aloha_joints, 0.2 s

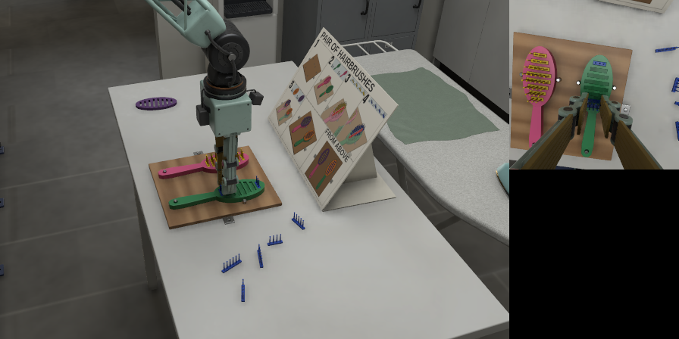R joints 0 46 93 0 41 -1, 869 1 937, 0 0 -100, 1 -100 0, 25. Torso joints 153. Base. Camera 577 -1039 1779, 26 76 -60, 95 -32 1
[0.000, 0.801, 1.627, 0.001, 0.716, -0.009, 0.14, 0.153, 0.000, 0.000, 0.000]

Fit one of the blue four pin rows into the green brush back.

[-0.001, 0.807, 1.628, 0.001, 0.709, -0.009, 0.00, 0.153, 0.000, 0.000, 0.000]
